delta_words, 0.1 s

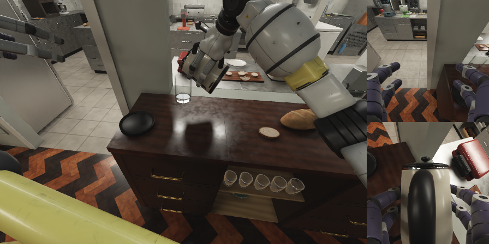R 101 309 733, -22 86 47, 55 -29 78, 120, tips 29 -77 235, 29 68 234, -29 74 235, -29 -83 235. L -533 156 556, 12 54 83, 99 0 -14, 170, tips 29 98 234, 29 -97 235, -29 -97 235, -29 98 234. Camera 1439, 0 68 74, 100 0 0

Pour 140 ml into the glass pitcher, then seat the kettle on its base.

R up 4 near 2 tipnear 1 tipright 1 close 14t500526498i500461494m500460495r500543497 L near 1 open 1i500500501m500500500r500500500
